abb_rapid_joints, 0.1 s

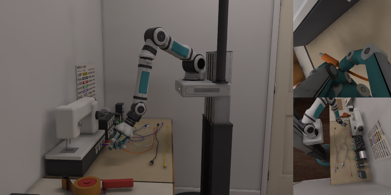R joints -38 58 110 17 -25 -155, 545 337 80, 53 26 -81, -85 15 -51, 23, tips 0 25 113, 8 -4 130, -16 -19 80, -6 6 129, -27 -8 147. Torso joints 814. Base. Camera 384 1657 561, -1 -99 -15, -100 1 0
MoveAbsJ [-37.7,58.5,109.8,16.6,-25.0,-155.1], vmax, fine, tool0;
g_MoveTo 22.7;
Set_thumb [0.0,24.9,112.5];
Set_index [7.7,-3.9,129.6];
Set_middle [-16.0,-18.9,80.5];
Set_ring [-5.8,6.1,129.3];
Set_little [-26.8,-8.4,146.6];
Set_torso [813.8];
Set_base [0.0,0.0,0.0];

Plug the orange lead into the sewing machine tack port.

MoveAbsJ [-37.0,58.4,108.9,26.4,-22.9,-157.8], vmax, fine, tool0;
g_MoveTo 8.2;
Set_thumb [0.0,28.3,106.7];
Set_index [2.3,-0.2,124.7];
Set_middle [-12.2,-17.1,93.4];
Set_ring [-0.9,1.5,124.2];
Set_little [-26.9,-8.4,146.5];
